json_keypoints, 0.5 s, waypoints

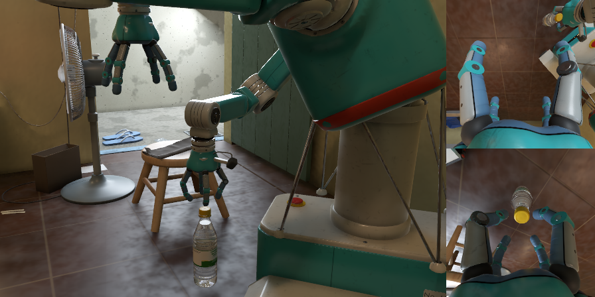R 402 11 250, 0 -2 -100, 88 48 -1, 56, tips 0 -35 123, 35 0 123, 0 34 123, -35 0 123. L 451 224 563, 1 -1 -100, 0 -100 1, 126, tips 0 73 123, 73 0 123, 0 -73 123, -73 0 123. Camera 29 930 670, 32 -91 -28, -94 -33 1
{"right": {"points": [402.2, 13.1, 370.3, 368.9, -7.1, 250.7, 435.3, 29.4, 250.0], "thumb": [0.0, -34.7, 123.1], "index": [34.7, 0.0, 123.0], "middle": [0.0, 34.5, 123.3], "ring": [-34.8, 0.0, 122.9]}, "left": {"points": [449.7, 225.6, 682.9, 450.5, 151.4, 563.6, 450.6, 297.5, 562.2], "thumb": [0.0, 72.7, 123.1], "index": [72.8, 0.0, 123.1], "middle": [0.0, -72.8, 123.1], "ring": [-72.8, 0.0, 123.1]}}

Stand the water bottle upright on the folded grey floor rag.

{"right": {"points": [399.9, 13.9, 339.1, 376.2, -0.9, 219.4, 423.2, 24.9, 218.9], "thumb": [0.0, -29.1, 122.0], "index": [28.2, 0.0, 121.9], "middle": [0.0, 26.8, 122.2], "ring": [-28.3, 0.0, 121.8]}, "left": {"points": [449.9, 225.6, 682.6, 450.6, 151.5, 563.3, 450.6, 297.6, 561.9]}}
